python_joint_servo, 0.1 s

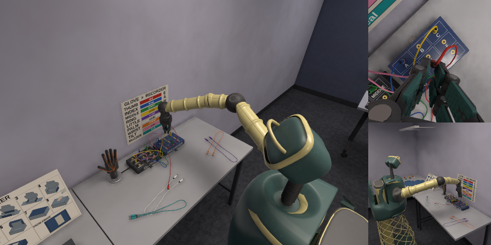R joints 110 23 47 64 -69 -70 89, 982 -257 176, 11 -19 -98, -84 -54 1, 11. Torso joints 655. Base. Camera -9 565 1152, 58 -58 -58, -70 -72 3
arm.servo_j([1.927, 0.398, 0.818, 1.119, -1.210, -1.218, 1.558])
arm.gripper.move(0.011)
torso.move(0.655)
base.move(0.000, 0.000, 0.000)

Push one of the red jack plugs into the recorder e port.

arm.servo_j([1.876, 0.390, 0.803, 1.097, -1.220, -1.167, 1.571])
arm.gripper.move(0.001)
